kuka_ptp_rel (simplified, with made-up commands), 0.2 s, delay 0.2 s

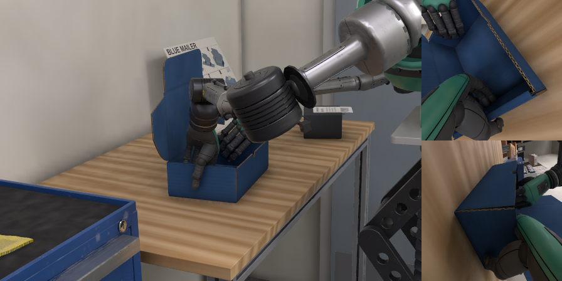R joints 27 43 -45 96 83 -37 -95, 503 -91 27, 63 18 -75, -16 98 11, 8, tips 13 34 123, 21 56 123, 4 57 124, -13 57 121, -28 58 109. L joints 55 44 -71 99 59 -65 -30, 475 141 33, 17 38 -91, -24 91 34, 30, tips 16 -26 124, 21 -70 125, 4 -71 125, -13 -68 122, -28 -69 109. Torso joints 350. Base. Camera -150 1273 484, 45 -86 -26, -89 -45 -3

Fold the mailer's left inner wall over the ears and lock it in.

R: PTP_REL {A1 -0.04, A2 0.01, A3 0.05, A4 -0.02, A5 0.09, A6 -0.02, A7 -0.11}
R: GRIP(0.0)
L: PTP_REL {A1 0.01, A2 -0.05, A3 -0.01, A4 -0.01, A5 -0.04, A6 -0.04, A7 0.04}
L: GRIP(0.0)
L: SET_thumb({thumb_x 1.0, thumb_y -5.0, thumb_z -3.4})
L: SET_index({index_x -1.0, index_y 4.3, index_z -1.9})
L: SET_middle({middle_x 0.0, middle_y 2.9, middle_z -0.9})
L: SET_ring({ring_x 0.0, ring_y 0.9, ring_z 0.1})
